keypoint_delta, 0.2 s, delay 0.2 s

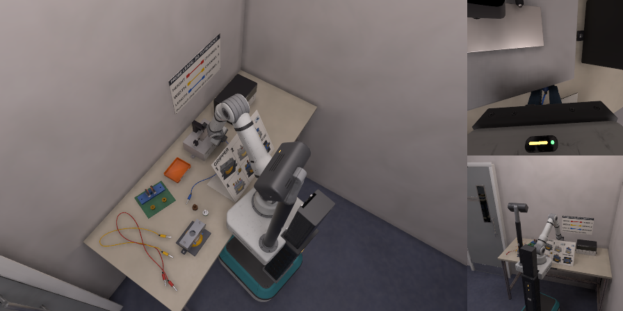R -20 1545 1051, 20 91 38, 50 -42 76, 13. Base. Camera 1592, 2 85 52, 100 -3 0

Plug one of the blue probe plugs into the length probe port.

R502500499491507490506494513
